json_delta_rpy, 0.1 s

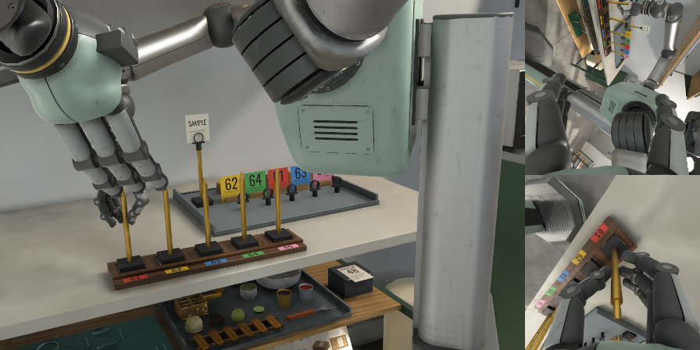R 548 -119 139, 0 0 -100, 100 0 0, 7, tips 0 -9 144, 23 22 146, 0 16 144, -23 22 146. L 206 367 450, 11 -88 -47, 24 -44 87, 126, tips 0 76 145, 23 -74 147, 0 -74 147, -23 -74 147. Base. Camera -89 827 527, 32 -91 -27, -95 -32 -3

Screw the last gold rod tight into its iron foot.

{"right": {"grip": 0.00}}
